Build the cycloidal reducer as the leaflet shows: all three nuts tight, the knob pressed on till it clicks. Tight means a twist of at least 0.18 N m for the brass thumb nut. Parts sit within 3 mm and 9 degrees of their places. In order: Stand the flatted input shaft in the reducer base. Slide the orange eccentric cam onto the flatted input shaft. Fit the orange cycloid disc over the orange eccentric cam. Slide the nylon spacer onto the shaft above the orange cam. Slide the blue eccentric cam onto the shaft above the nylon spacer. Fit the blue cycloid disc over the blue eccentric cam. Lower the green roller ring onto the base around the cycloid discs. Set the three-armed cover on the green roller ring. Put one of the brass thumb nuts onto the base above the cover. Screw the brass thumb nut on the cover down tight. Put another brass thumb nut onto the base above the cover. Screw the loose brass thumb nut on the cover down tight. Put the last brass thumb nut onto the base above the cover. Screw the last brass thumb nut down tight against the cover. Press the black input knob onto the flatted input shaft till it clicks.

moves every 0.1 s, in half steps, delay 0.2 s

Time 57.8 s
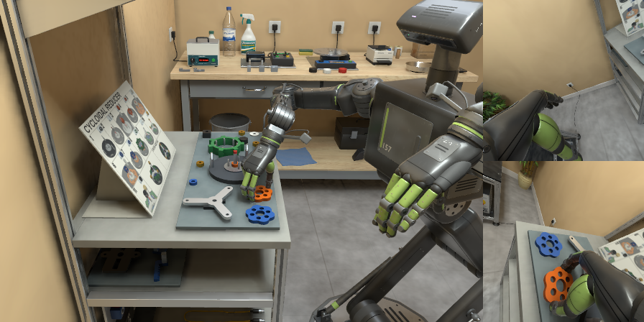C527 R514646485500600500431500427064t515507625i524586625m506585625r490541557l478541551e541607578 L569590377500600501594500534096t515512623i521394624m504394625r487393622l472396602e645579344

R491440518500504500500
R483436532500508500500
R476440551500512500500
R467452566500514500500
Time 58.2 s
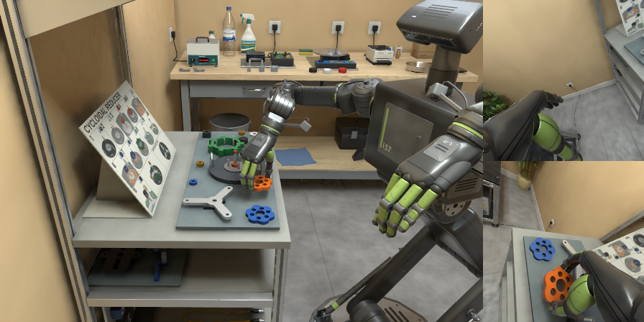C527 R512635487500600500430500429064t515507625i524586625m506585625r490543556l478542551e541602579 L569590377500600501594500534096t515512623i521394624m504394625r487393622l472396602e645579344

R461468579500516500500
R458478584500518500500
R458486584500520500500
R458496580500518500500
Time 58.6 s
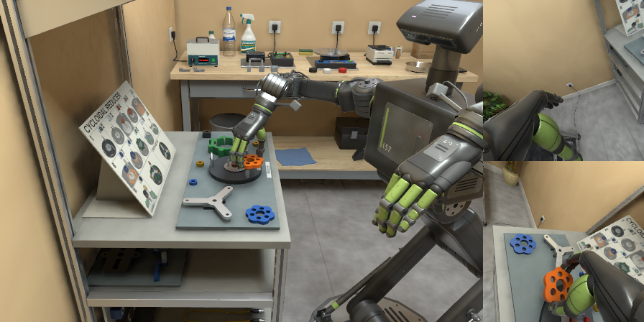C527 R505626502500600500422500437064t515507625i524586625m506585625r490543556l478542551e550596589 L569590377500600501594500534096t515512623i521394624m504394625r487393622l472396602e645579344

R466510566502516501500
R477522549502512501500
R487534529500506500500
R493538512
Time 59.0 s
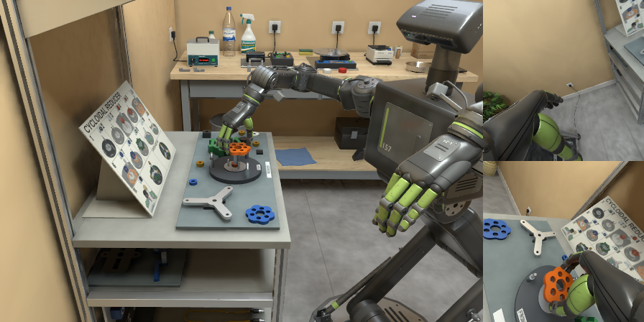C527 R496627518500600500415500448064t515507625i524586625m506585625r490543556l478542551e559593594 L570590377500600501594500534096t515512623i521394624m504394625r487393622l472396602e645579344

R498532504
R502520501
R502508501
hold
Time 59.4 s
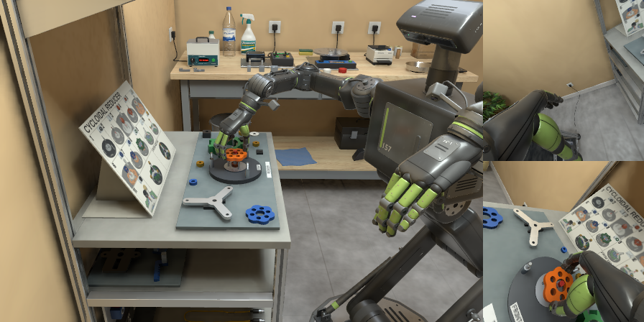C527 R495635521500600500414500449064t515507625i524586625m506585625r490543556l478542551e560593595 L569590377500600501594500534096t515512623i521394624m504394625r487393622l472396602e645579344

hold
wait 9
R503502499
R503504499
R503506499
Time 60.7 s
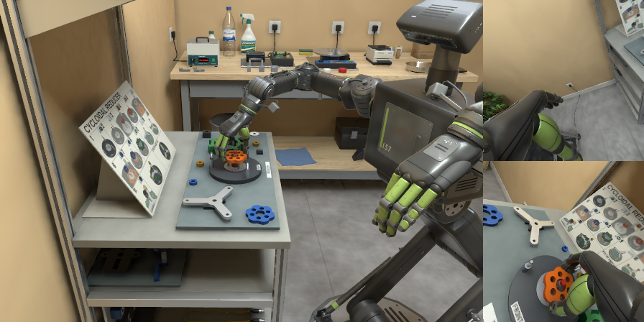C527 R495635521500600500414500449064t515507625i524586625m506585625r490543556l478542551e561593595 L569590377500600500594500534096t515512623i521394624m504394625r487393622l472396602e645579344

R502508501
R500508500
R500508500
R500508500
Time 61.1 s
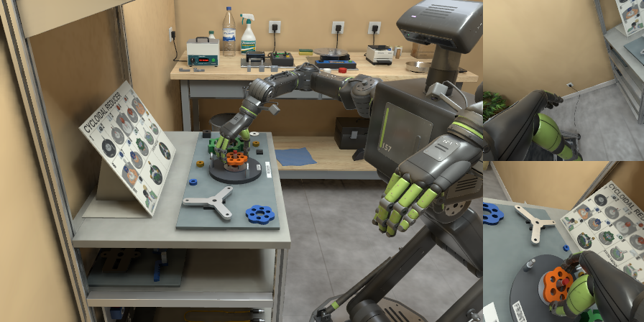C527 R495638521500600500414500449064t515507625i524586625m506585625r490543556l478542551e561594595 L569590377500600500594500534096t515512623i521394624m504394625r487393622l472396602e645579344

R502508501
R503508499t501534494
R501508498
R500498500
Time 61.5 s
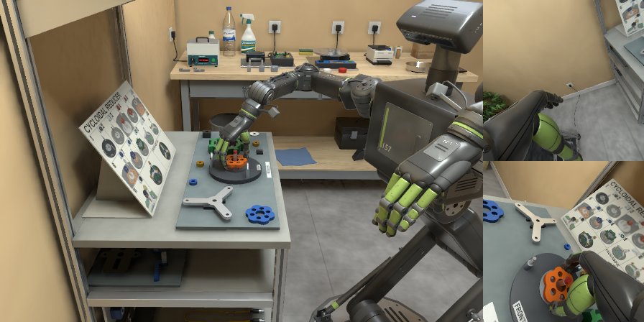C527 R495640521500600500414500449064t515507625i524586625m506585625r490543556l478542551e561594596 L569590377500600500594500534096t515512623i521394624m504394625r487393622l472396602e645579344

hold
hold
hold
hold
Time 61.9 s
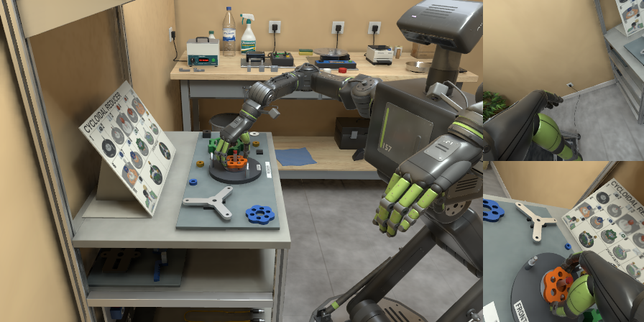C527 R495640521500600500414500449063t514507624i524585625m506585625r490543556l478542551e561594596 L570590377500600500594500534096t515512623i521394624m504394625r487393622l472396602e645579344

Rt503534495
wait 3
R500500500
hold
R501498498
R503500499
hold
R502498501
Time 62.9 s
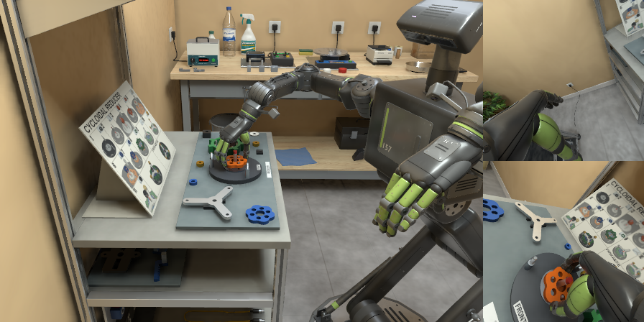C527 R495640521500600500414500449064t514507625i524585625m506585625r490543556l478542551e561594595 L570590377500600500594500534096t515512623i521394624m504394625r487393622l472396602e645579344

Rt504535495
R501500503
R499500502
R497498501
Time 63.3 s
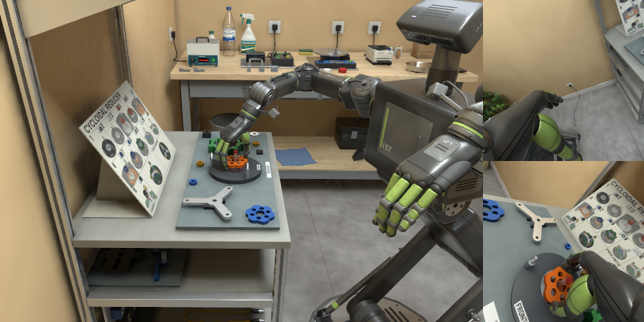C527 R495640521500600500414500449064t515507625i524585625m506585625r490543556l478542551e561594596 L570590377500600500594500534096t515512623i521394624m504394625r487393622l472396602e645579344

hold
R498498499
R499500497
R502500496
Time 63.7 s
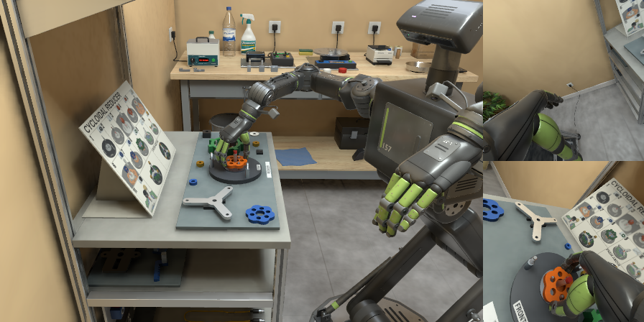C527 R495640521500600500414500449064t516506625i524585625m506585625r490543556l478542551e561594595 L570590377500600501594500534096t515512623i521394624m504394625r487393622l472396602e645579344

hold
R503500499
R504500500t501535494
R504500502
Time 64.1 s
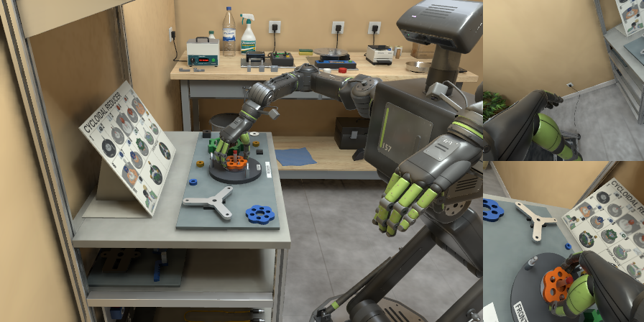C527 R495640521500600500414500449064t516506625i524585625m506584625r490543556l478542551e561594595 L569590377500600500594500534096t515512623i521394624m504394625r487393622l472396602e645579344

hold
R500498500
R498498499
hold
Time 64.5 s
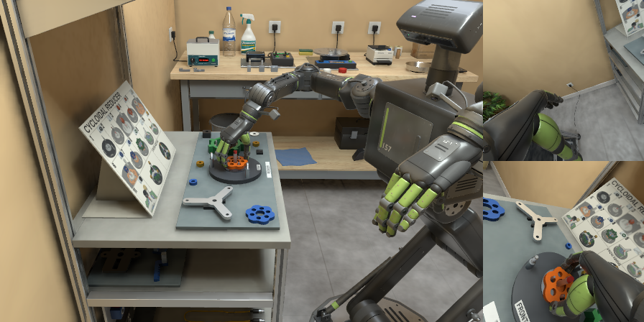C527 R496641521500600500414500449063t515506625i524585625m506585625r490543556l478542551e561594596 L570590377500600500594500534096t515512623i521394624m504394625r487393622l472396602e645579344

R500498500
hold
hold
R502500501
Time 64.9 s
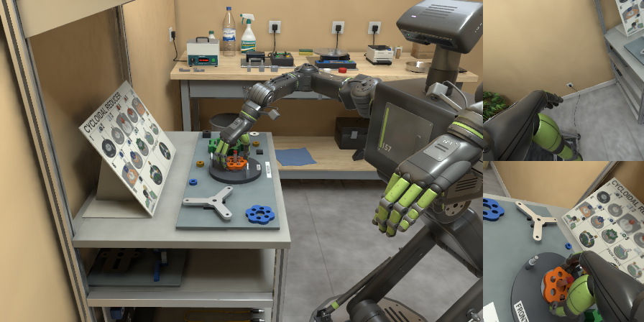C527 R495641521500600500414500449063t515506625i524585625m506585625r490543556l478542551e561594595 L569590377500600500594500534096t515512623i521394624m504394625r487393622l472396602e645579344

R502504501
R500506500
R500506500
R500506500
R502506501
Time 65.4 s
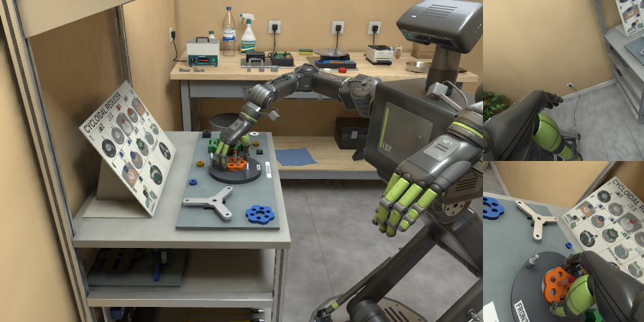C527 R495642521500600500414500449063t515507625i524585625m506585625r490543556l478542551e561594596 L569590377500600500594500534096t515512623i521394624m504394625r487393622l472396602e645579344

R500498500
hold
hold
hold
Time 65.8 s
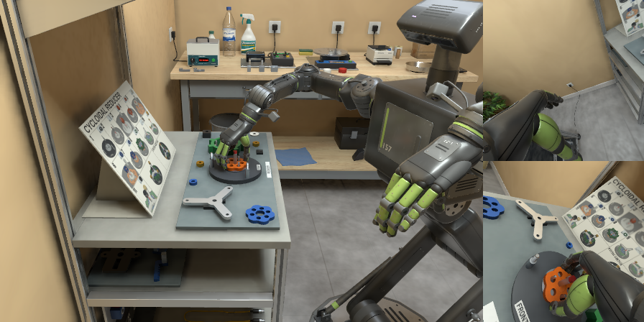C527 R495642521500600500414500449063t515506625i524585625m506585625r490543556l478542551e561594595 L570590377500600500594500534096t515512623i521394624m504394625r487393622l472396602e645579344

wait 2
Rt502533495i499482498m500486497
R502500501t501516499i500491500m500493499
Rt500499500i500501500m499500500
Rt500498500i500502500m499502500
Rt500496500i500504500m500504500
Rt500494500i500507500m500508500r500498502l500499502
Rt500496500r500499504l501498503
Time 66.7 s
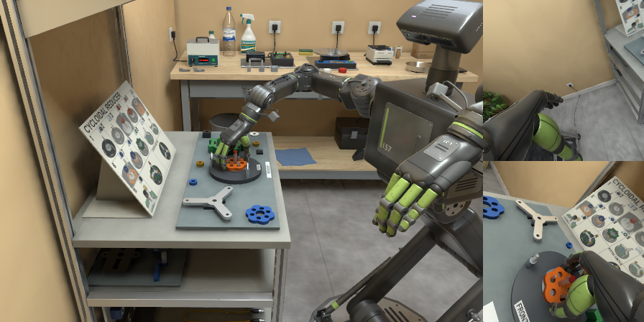C527 R495642521499600500414500449069t515503624i524587625m506587625r490543556l478542551e561594596 L570590377500600501594500534096t515512623i521394624m504394625r487393622l472396602e645579344

Rt500499500i500503500m500504500r500497504l500498505
Rr500499505l500500504
R501492498r500500504l500500503
R501484498t500501500r500500504
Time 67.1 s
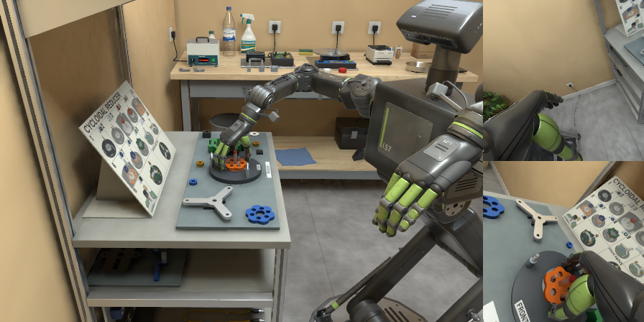C527 R495642521500600500414500449079t515499624i524594625m506594625r490540560l478540555e561594596 L569590377500600500594500534096t515512623i521394624m504394625r487393622l472396602e645579344

R500468500r500500502l500500502
R500452500r500500502
R500444500
R500442500r500500501l501499501
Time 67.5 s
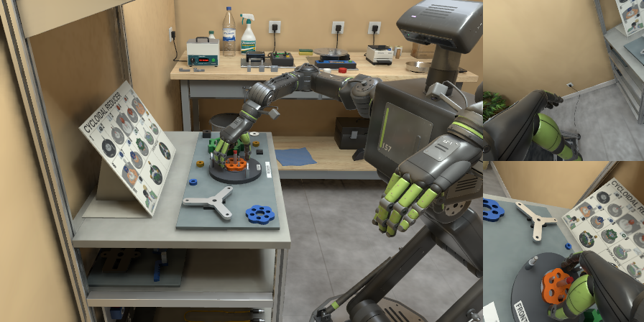C527 R495637521499600500414500449078t515500624i524593625m506594625r490540565l478540558e561593595 L569590377500600500594500534096t515512623i521394624m504394625r487393622l472396602e645579344

R500452500
R500468500
R500482500
hold
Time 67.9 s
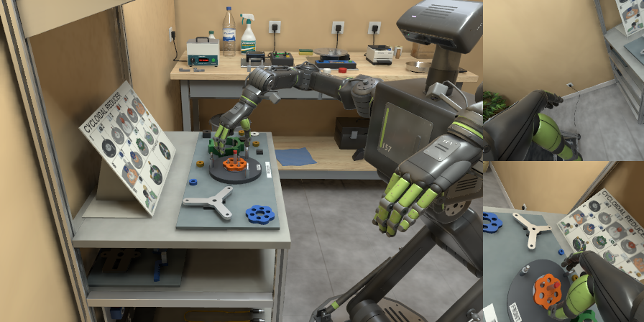C527 R495627521500600500414500449078t515500624i524593625m506594625r490540566l479539559e559593595 L570590377500600500594500534096t515512623i521394624m504394625r487393622l472396602e645579344

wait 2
Ri499501500m500498500
Rt500497500i497504500m499484496
Rt500492500i495508500m498465482
Rt500489499i493510499m500456460
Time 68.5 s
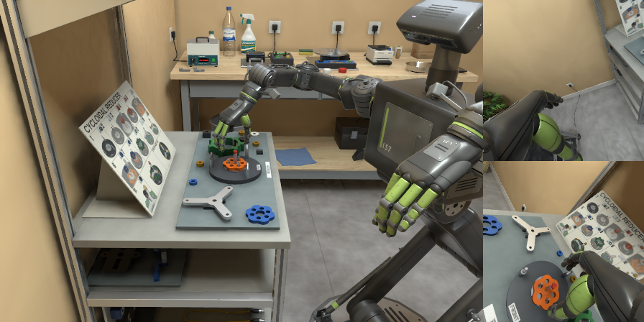C527 R495625521500600500414500449078t515500624i523594625m506592625r490540566l479539559e559593595 L569590377500600500594500534096t515512623i521394624m504394625r487393622l472396602e645579344

Rt501492498m501470457
Rt500496499i497503499
hold
Rm500499496
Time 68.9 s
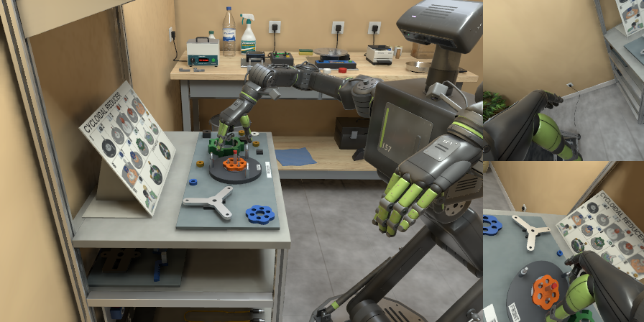C527 R495625521500600500414500449071t515489623i516604624m506545581r490540566l479539559e559593595 L569590377500600500594500534096t515512623i521394624m504394625r487393622l472396602e645579344

Rt500503501i500499500
R502496505t500512501i499488501
R504494514i499483501
R509496530500498500500t500512500i500485501
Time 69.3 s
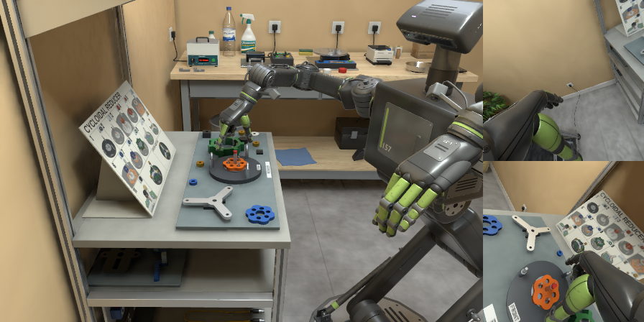C527 R495625521500600500414500449064t515493624i515601625m506543574r490540566l479539559e559593595 L569590377500600501594500534096t515512623i521394624m504394625r487393622l472396602e645579344

R516498551501496498500t500510500i500486501
R522500575501494498500t500513500i500494500
R526506593500494500500t500505500i500496500
R528510601498494499500t500504500i500497500
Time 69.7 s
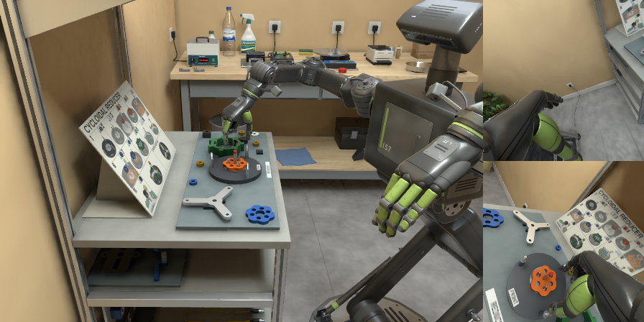C527 R498625532500600501415501447039t515509625i515582626m506543574r490540566l479539559e570587600 L569590377500600501594500534096t515512623i521394624m504394625r487393622l472396602e645579344

R527512603498494499500t500498500i500499500e589458515
R526516602500494500500t501508499i501491499m500500499r500500499l500500499e575474508
R527520600500494500500t500503500i500499500m501500500r500500501l500500501
R527524600500492500500t501511499i501490499m500500499r500500499l500500499
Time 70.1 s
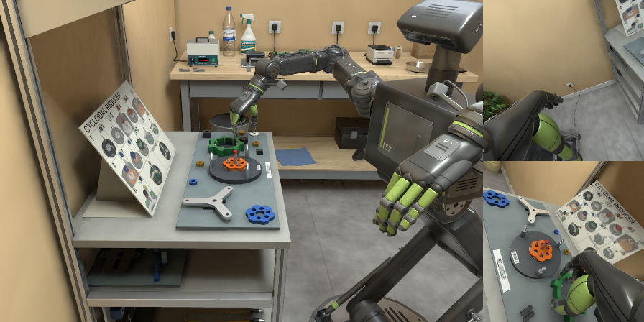C527 R504628555500600500418500443034t515512624i515578625m506543574r490540566l479539559e590577604 L570590377500600501594500534096t515512623i521394624m504394625r487393622l472396602e646579344

R525528599500492500500t500499500i500503500m500500501r500500501l500500501
R524530596501494498500i500504500
R524530596501494498500
R523528589500494500500
